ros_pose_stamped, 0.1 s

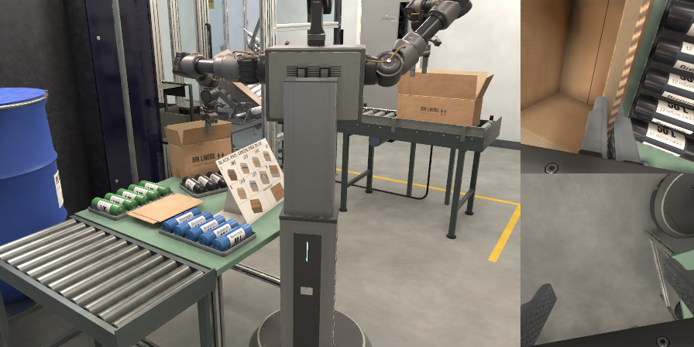R 495 -412 572, 0 0 -100, -87 50 0, 110. L 511 607 260, 19 19 -96, -67 -69 -27, 3. Base. Camera -1717 -177 826, 92 21 -32, 22 -98 -2
right_pose: {position: {x: 0.4953, y: -0.4121, z: 0.5716}, orientation: {x: -0.499, y: 0.866, z: -0.002, w: 0.001}}
right_gripper: {position: 0.1100}
left_pose: {position: {x: 0.5110, y: 0.6069, z: 0.2605}, orientation: {x: -0.917, y: 0.374, z: -0.054, w: 0.124}}
left_gripper: {position: 0.0032}
base: {forward: 0.0000, left: 0.0000, turn_left: 0.000}

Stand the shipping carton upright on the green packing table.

right_pose: {position: {x: 0.4937, y: -0.4140, z: 0.5716}, orientation: {x: -0.499, y: 0.866, z: -0.002, w: 0.002}}
left_pose: {position: {x: 0.5006, y: 0.5956, z: 0.2507}, orientation: {x: -0.918, y: 0.375, z: -0.050, w: 0.117}}
left_gripper: {position: 0.0004}
base: {forward: -0.0001, left: 0.0000, turn_left: 0.000}
